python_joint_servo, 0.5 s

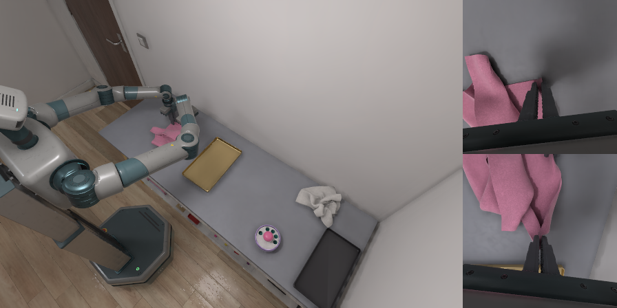R joints 76 16 -88 71 -106 81 -31, 714 -64 91, 7 0 -100, 100 -3 7, 5. L joints 66 17 -77 58 -110 84 135, 723 141 15, -4 -1 -100, 99 10 -4, 8. Torso joints 785. Base. Camera 122 -898 1283, 42 37 -83, 64 -77 -1
right.servo_j([1.323, 0.273, -1.544, 1.244, -1.846, 1.417, -0.548])
right.gripper.move(0.005)
left.servo_j([1.151, 0.293, -1.352, 1.008, -1.927, 1.458, 2.365])
left.gripper.move(0.008)
torso.move(0.785)
base.move(0.000, 0.000, 0.000)

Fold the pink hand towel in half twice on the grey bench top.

right.servo_j([1.323, 0.273, -1.544, 1.244, -1.846, 1.418, -0.549])
right.gripper.move(0.004)
left.servo_j([1.145, 0.301, -1.354, 1.030, -1.926, 1.464, 2.378])
